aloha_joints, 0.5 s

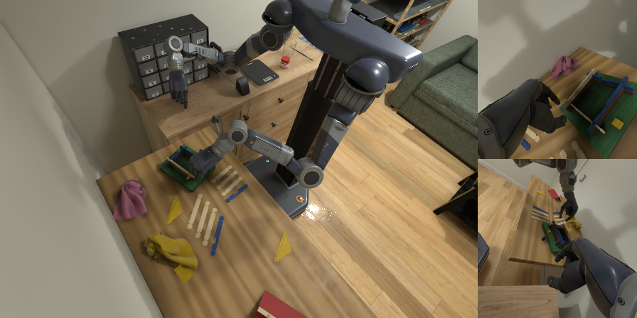R joints 62 46 -46 82 80 -100 -67, 465 -300 132, 5 15 -99, 34 93 16, 21, tips 15 22 124, 15 72 126, 6 43 74, -10 40 66, -21 39 60. L joints 16 40 -56 89 8 -73 45, 574 25 98, 13 -11 -99, -99 5 -13, 15, tips 15 -26 124, 15 -67 125, 6 -43 74, -10 -41 66, -22 -39 59. Torso joints 614. Base. Camera 777 496 904, -37 -44 -82, -83 55 8
[0.281, 0.699, -0.985, 1.560, 0.148, -1.282, 0.778, 0.15, 0.015, -0.026, 0.124, 0.015, -0.067, 0.125, 0.006, -0.043, 0.074, -0.010, -0.041, 0.066, -0.022, -0.039, 0.059, 1.088, 0.796, -0.799, 1.440, 1.404, -1.752, -1.168, 0.22, 0.015, 0.022, 0.124, 0.015, 0.072, 0.126, 0.006, 0.043, 0.074, -0.010, 0.040, 0.066, -0.021, 0.039, 0.060, 0.614, 0.000, 0.000, 0.000]

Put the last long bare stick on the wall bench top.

[-0.103, 0.949, -0.891, 1.151, 0.082, -1.504, 1.179, 0.15, 0.015, -0.026, 0.124, 0.015, -0.067, 0.125, 0.006, -0.043, 0.074, -0.010, -0.041, 0.065, -0.021, -0.039, 0.059, 1.089, 0.795, -0.798, 1.440, 1.404, -1.752, -1.168, 0.22, 0.015, 0.022, 0.124, 0.015, 0.072, 0.126, 0.006, 0.043, 0.074, -0.010, 0.040, 0.066, -0.021, 0.039, 0.060, 0.614, 0.000, 0.000, 0.000]
